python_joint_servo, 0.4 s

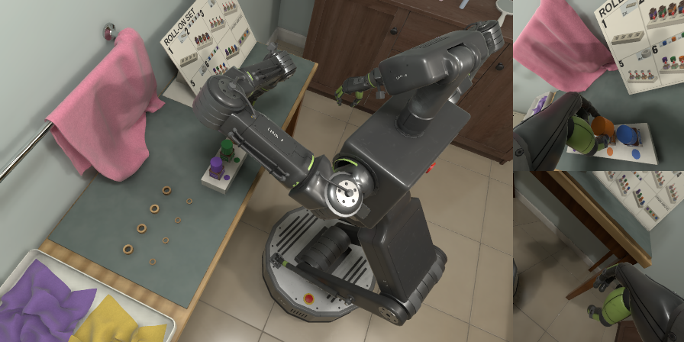R joints 33 92 -81 114 -119 9 -172, 317 -382 717, 0 0 -100, 87 49 0, 33, tips 15 23 124, 23 71 125, 6 71 125, -10 41 66, -21 39 60. L joints 115 16 -116 109 80 -91 134, 462 85 945, 0 0 -100, -71 -71 0, 19, tips 15 -22 124, 15 -67 125, 6 -45 62, -10 -43 56, -22 -42 51. Torso joints 372. Base. Camera -45 611 1836, 31 -39 -87, -71 -70 6
right.servo_j([0.568, 1.598, -1.416, 1.981, -2.084, 0.154, -3.001])
right.gripper.move(0.033)
right.move_thumb(0.015, 0.023, 0.124)
right.move_index(0.023, 0.071, 0.125)
right.move_middle(0.006, 0.071, 0.125)
right.move_ring(-0.010, 0.041, 0.066)
right.move_little(-0.021, 0.039, 0.060)
left.servo_j([2.005, 0.285, -2.018, 1.898, 1.396, -1.588, 2.338])
left.gripper.move(0.019)
left.move_thumb(0.015, -0.022, 0.124)
left.move_index(0.015, -0.067, 0.125)
left.move_middle(0.006, -0.045, 0.062)
left.move_ring(-0.010, -0.043, 0.056)
left.move_little(-0.022, -0.042, 0.051)
torso.move(0.372)
base.move(0.000, 0.000, 0.000)

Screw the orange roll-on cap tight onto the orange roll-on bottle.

right.servo_j([0.567, 1.594, -1.418, 1.976, -2.090, 0.151, -2.997])
right.move_index(0.024, 0.070, 0.125)
right.move_middle(0.006, 0.071, 0.126)
right.move_ring(-0.010, 0.041, 0.065)
right.move_little(-0.021, 0.039, 0.059)
left.servo_j([2.007, 0.346, -2.063, 1.973, 1.437, -1.629, 2.491])
left.gripper.move(0.003)
left.move_thumb(0.016, -0.037, 0.121)
left.move_index(0.017, -0.053, 0.122)
left.move_ring(-0.011, -0.043, 0.055)
left.move_little(-0.021, -0.041, 0.051)
torso.move(0.373)
